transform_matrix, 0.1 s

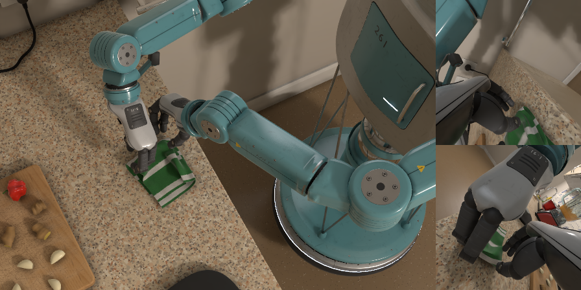R 632 -91 950, 21 1 -98, -1 100 0, 23, tips 15 27 124, 21 66 126, 4 65 126. L 560 -102 950, 34 3 -94, -9 100 0, 24, tips 15 -27 124, 21 -66 126, 4 -66 125. Camera 788 434 2094, -24 -37 -90, -88 47 4
right matrix: -0.978 -0.009 0.207 0.632 -0.008 1.000 0.007 -0.091 -0.207 0.005 -0.978 0.950; gripper: 0.023; thumb: 0.015 0.027 0.124; index: 0.021 0.066 0.126; middle: 0.004 0.065 0.126
left matrix: -0.937 -0.088 0.337 0.560 -0.082 0.996 0.030 -0.102 -0.339 0.001 -0.941 0.950; gripper: 0.024; thumb: 0.015 -0.027 0.124; index: 0.021 -0.066 0.126; middle: 0.004 -0.066 0.125

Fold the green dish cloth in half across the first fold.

right matrix: -0.978 -0.015 0.207 0.630 -0.014 1.000 0.007 -0.091 -0.207 0.004 -0.978 0.933; gripper: 0.021; thumb: 0.015 0.028 0.124; index: 0.021 0.065 0.126; middle: 0.004 0.065 0.125
left matrix: -0.937 -0.087 0.339 0.560 -0.082 0.996 0.030 -0.102 -0.340 0.000 -0.940 0.933; gripper: 0.022; thumb: 0.015 -0.029 0.124; index: 0.021 -0.064 0.126; middle: 0.004 -0.064 0.125
